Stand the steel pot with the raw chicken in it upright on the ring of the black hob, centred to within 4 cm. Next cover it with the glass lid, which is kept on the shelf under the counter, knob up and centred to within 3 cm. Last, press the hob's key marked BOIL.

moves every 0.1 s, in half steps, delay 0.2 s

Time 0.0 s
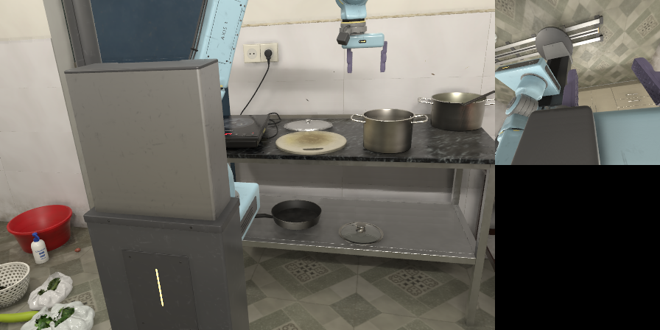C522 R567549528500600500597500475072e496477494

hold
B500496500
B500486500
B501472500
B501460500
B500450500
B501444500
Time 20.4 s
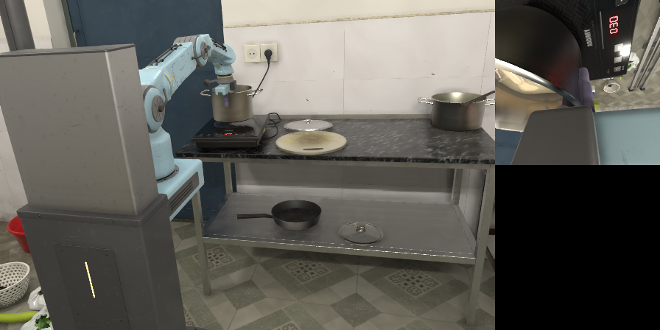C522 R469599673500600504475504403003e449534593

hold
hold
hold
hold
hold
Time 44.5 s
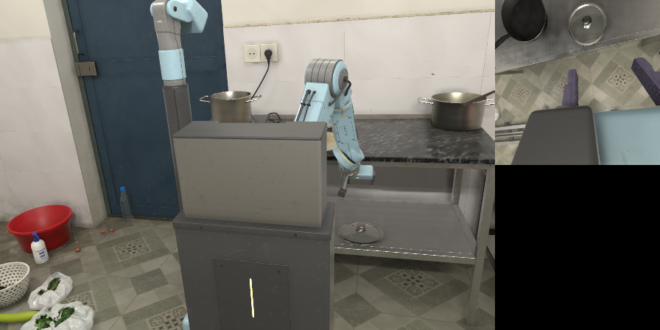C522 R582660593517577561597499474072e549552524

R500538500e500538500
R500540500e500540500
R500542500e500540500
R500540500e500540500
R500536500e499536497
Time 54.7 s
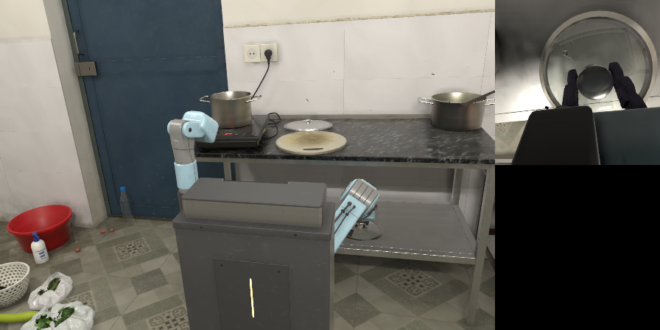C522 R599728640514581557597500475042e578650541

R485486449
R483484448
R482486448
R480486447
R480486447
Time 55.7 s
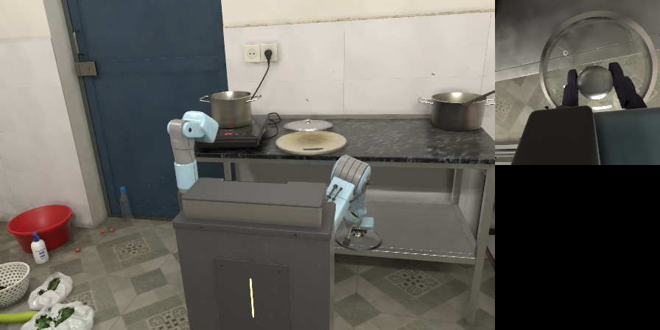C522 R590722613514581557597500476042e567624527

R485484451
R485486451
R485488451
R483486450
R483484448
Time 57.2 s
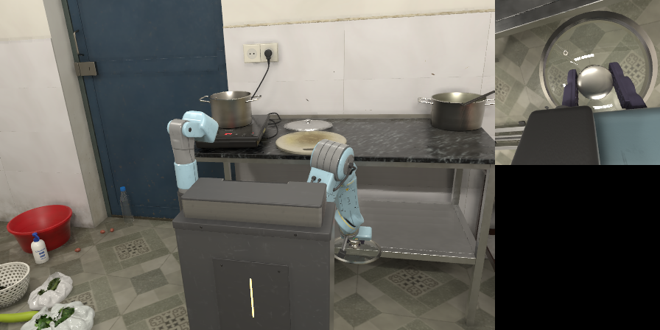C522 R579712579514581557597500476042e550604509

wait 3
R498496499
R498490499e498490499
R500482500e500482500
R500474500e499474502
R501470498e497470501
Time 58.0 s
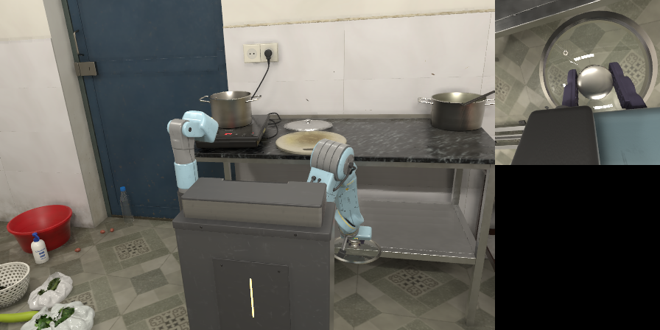C522 R579712579514581557597500476042e550603508

R501464498e498464499
R500458500e501460498
R500452500e499456496
R500448500e501454490
R500448500e501456490
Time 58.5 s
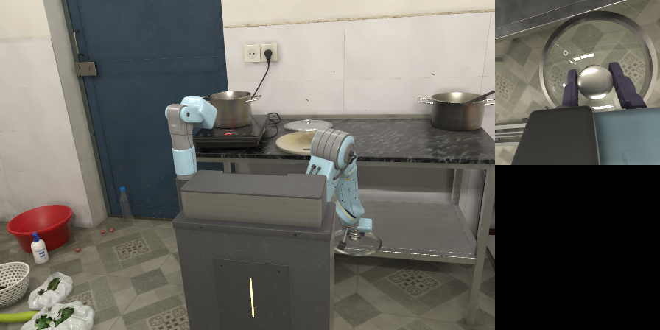C522 R579704579514581557597500476042e550594508

R500452500e500456494
R500458500e498458499
R501458498e498458499
R501458498e498458499
R500458500e499458497
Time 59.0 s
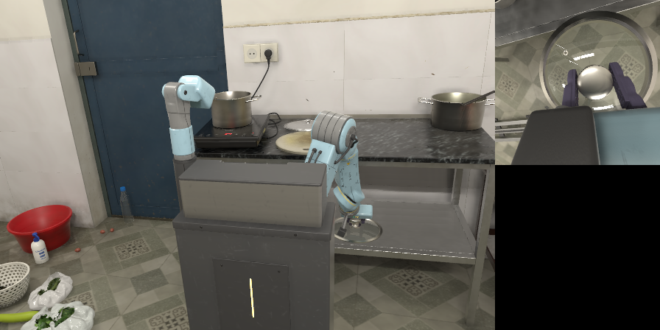C522 R579690579514581557597500476042e551582506

R500458500e500460500
R500456500e498458499
R500458500e497458501
R500458500e499458497
R500458500e501460498
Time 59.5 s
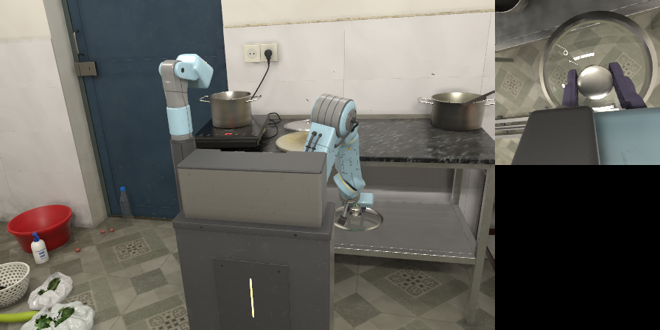C522 R579679579514581557597500476042e551571506

R501458498e498458499
R500460500e497458501
R500460500e497460501
R500460500e498460499
R501458498e498460499
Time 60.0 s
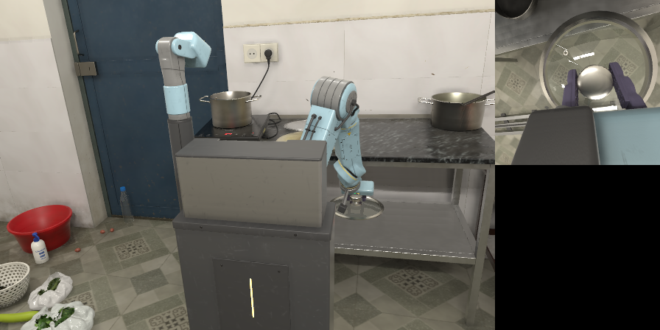C522 R579667579514581557597500476042e551560506

R501460498e500460500
R500456500e501458496
R500456500e499458497
R500458500e498460499
R500460500e497460501
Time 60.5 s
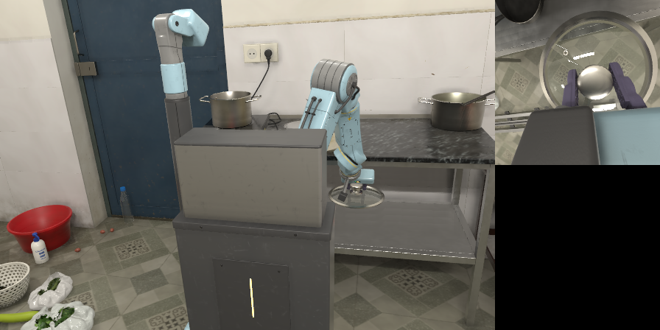C522 R579656579514581557597500476042e551549506

R500460500e497458501
R500458500e499458497
R501458498e499458497
R501458498e499458497
R498458499e499458497
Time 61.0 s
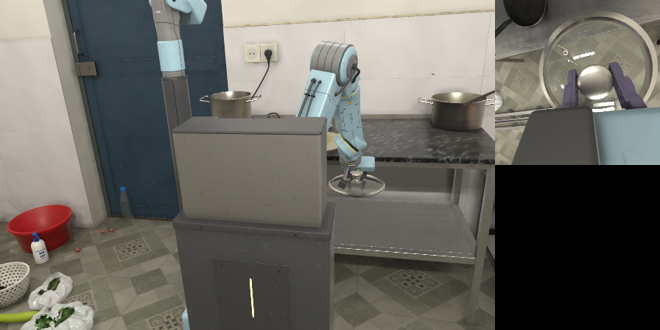C522 R579645579514581557597500476042e551538506

R500460500e497460501
R500460500e497460501
R500460500e500460500
R500458500e498458499
R500458500e498458499
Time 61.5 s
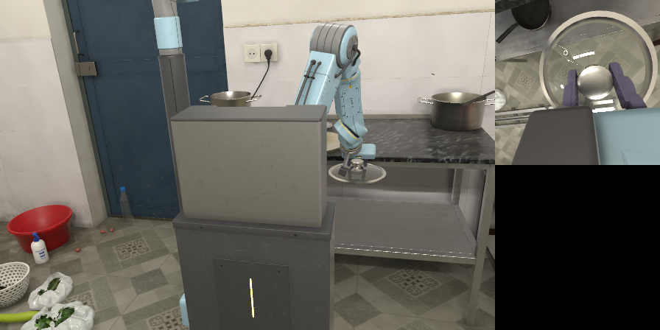C522 R579634579514581557597500476042e551527507

R500458500e498458499
R501458498e498458499
R500458500e499458497
R498458499e499460497
R500460500e498460499
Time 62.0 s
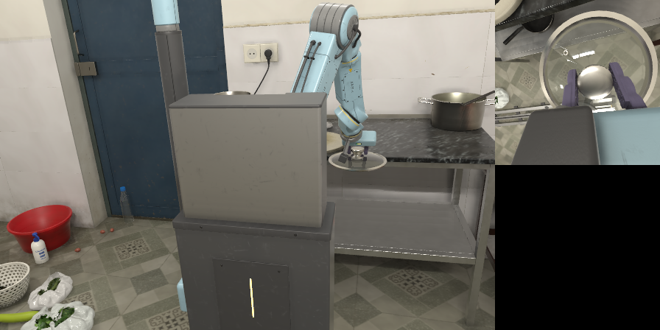C522 R579623579514581557597500476042e551516507

R501464498e498462506
R500472500e498464514
R498480499e497474509
R500486500e499486504
Re498494499
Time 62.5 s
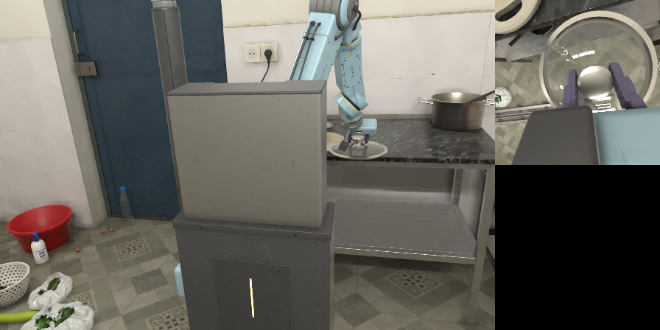C522 R579614579514581557597500476042e551505508

hold
hold
hold
R501492498
R501482498e499484497
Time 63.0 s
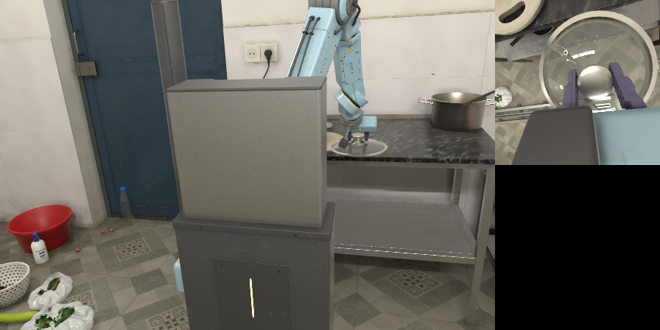C522 R579612579514581557597500476042e550504509

R498470499e497470501
R497460501e498460499
R500450500e501456490
R501446498e502454488
R501450498e501456492
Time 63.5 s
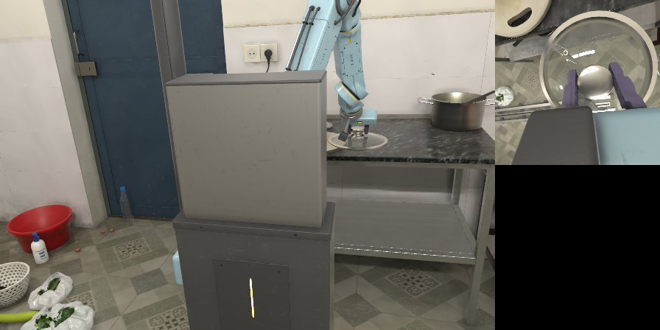C522 R579605579514581557597500476042e550498508

R500454500e499456497
R500458500e498458499
R500456500e498458499
R500456500e499458497
R500458500e499460497
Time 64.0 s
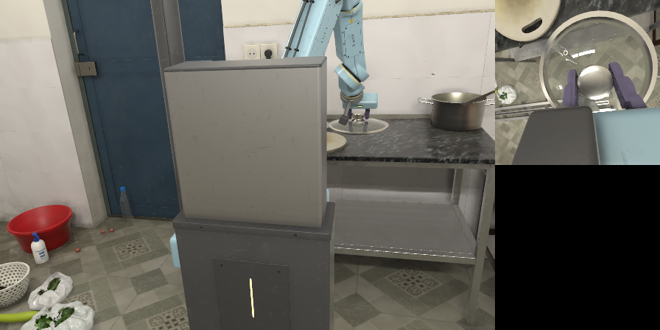C522 R579592579514581557597500476042e551486506

R500462500e499460502
R501460498e499458502
R501456498e499456497
R500456500e498458499
R500456500e498458499
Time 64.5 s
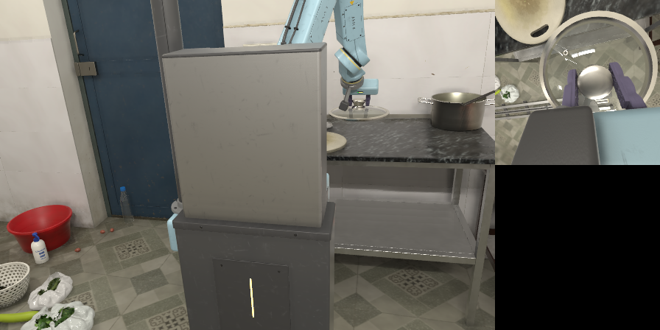C522 R579582579514581557597500476042e551475507

R500462500e499460504
R501472498e496464513
R498486499e496478513
Re498494506
hold
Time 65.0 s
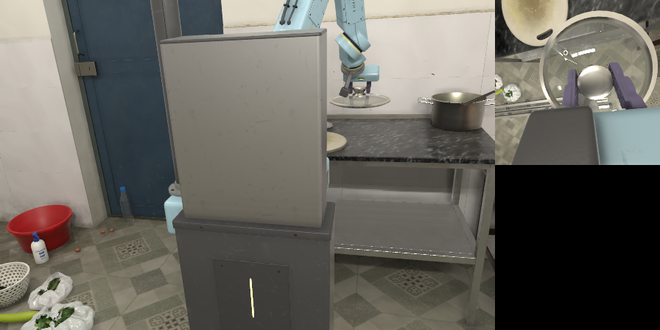C522 R579572579514581557597500476042e551464508

R501496498
hold
hold
B500503500
B500510500
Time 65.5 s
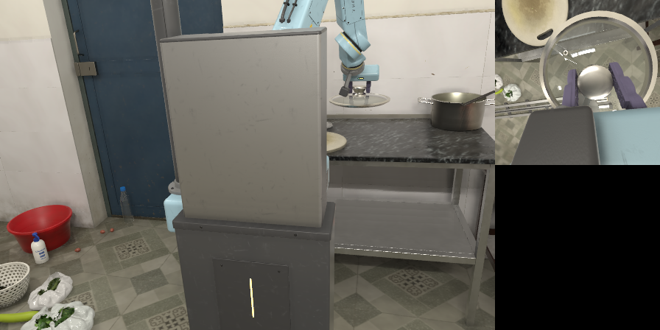C522 R579572579514581557597500476042e551463508

B499520500
B499529500
B500538500
B499545501
B499553501
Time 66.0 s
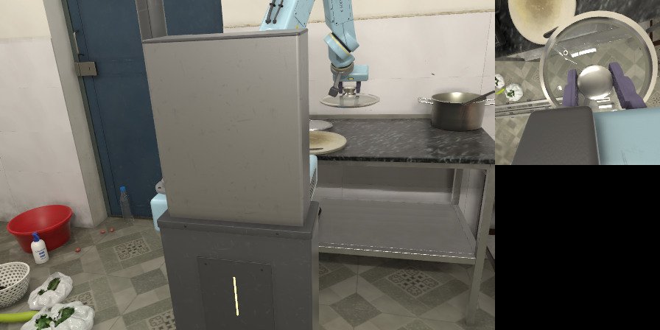C522 R569572581514581557597500476042e543463510

B499559500
B499562500
B499564501
B499565501
B499565500
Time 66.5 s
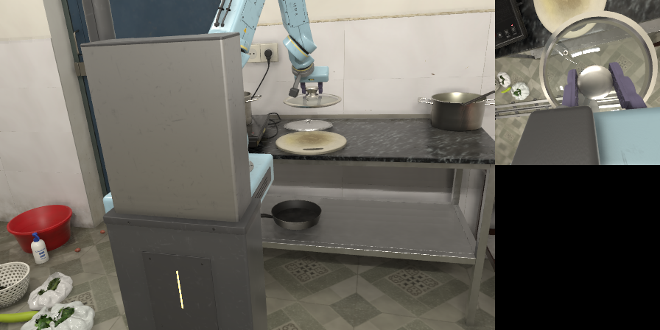C522 R539572588514581557597500476042e514463517

B499563500
B499559500
B499555501
B499549501
B499542500
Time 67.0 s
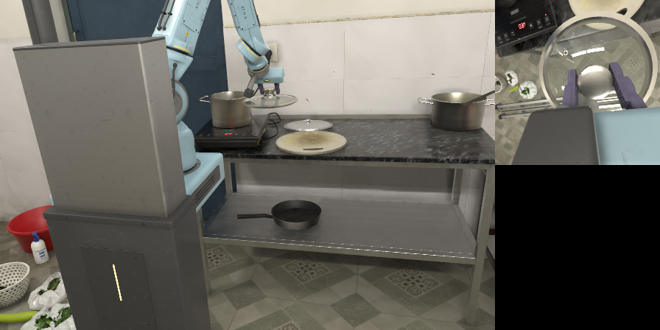C522 R508572596514581557597500476042e480463525

B500534500
B500526500
B500516500
B500507500
hold
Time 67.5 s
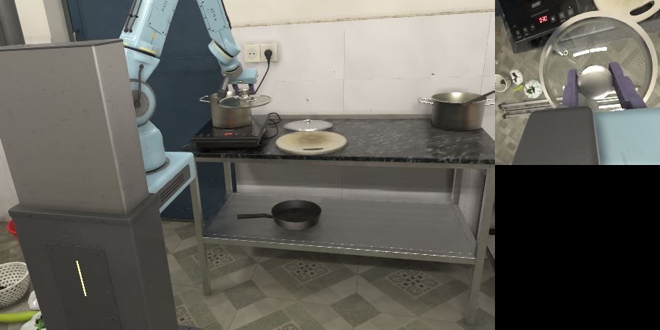C522 R486572601514581557597500476042e459463530

hold
hold
hold
hold
R499498504
R498498512
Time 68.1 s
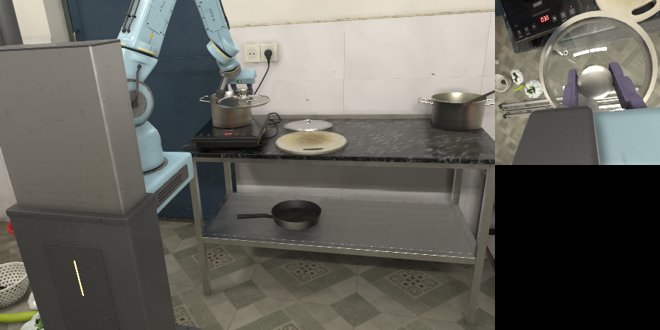C522 R485572601514581557597500476042e457463531

R496498518
R494500523
R492500529
R491498535
R490498543
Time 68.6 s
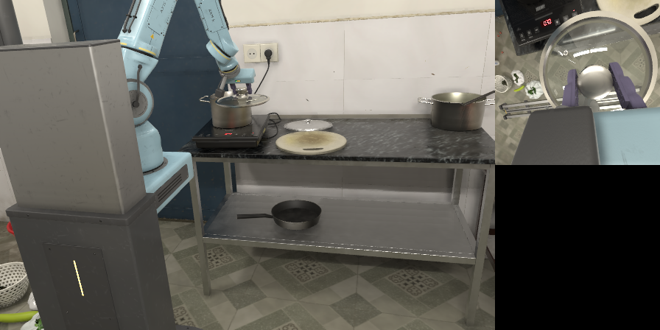C522 R484572606514581557597500476042e457464533

R487498551
R488498557
R488496561
R490498562
R488496561
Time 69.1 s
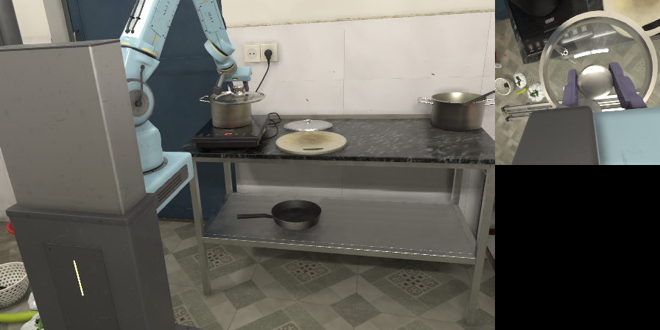C522 R481572618514581557597500476042e456467541

R486496561
R484498560
R484500562
R484498562
R484496562
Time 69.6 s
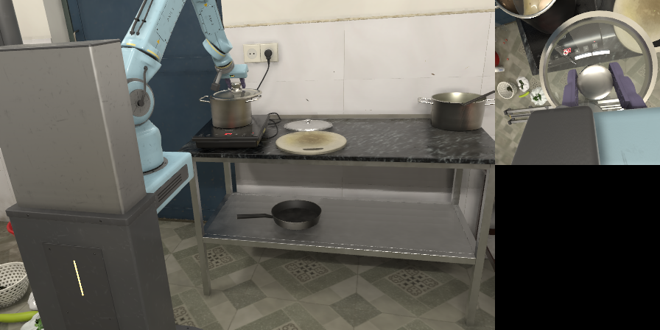C522 R478572637514581557597500476042e457473550

R486496561
R487496559
R487496559
R489498559
R493500561
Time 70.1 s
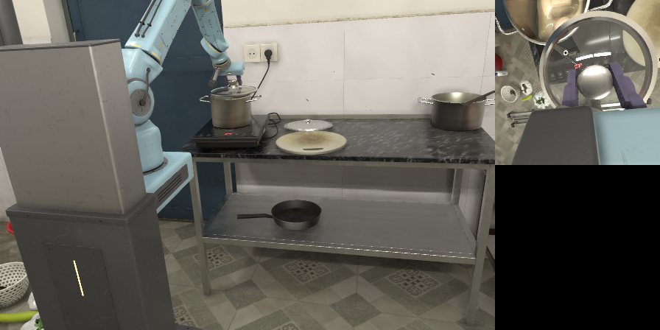C522 R474572652514581557597500476042e457480559

R488500563
R484498562501502498500
R484498562
R486498561
R488498561e503550537
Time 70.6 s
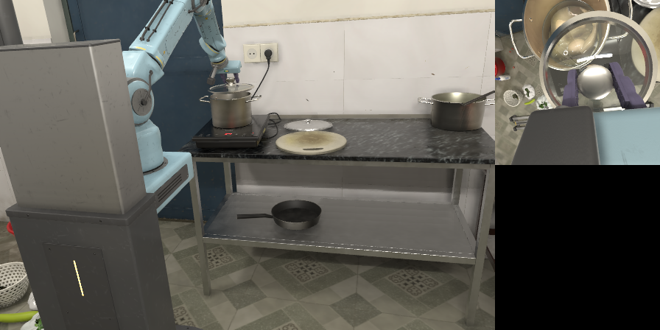C522 R470572671515581557597500475042e456490570

R488498563e500554538
R489502558e489552539
R489508553
R496512545
R498512537
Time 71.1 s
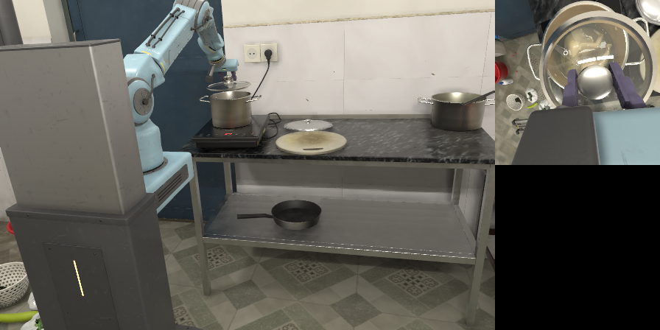C522 R467573688515581557597500475042e455504580

R501510530
R501510523
R501508517
R501504511
R500500506
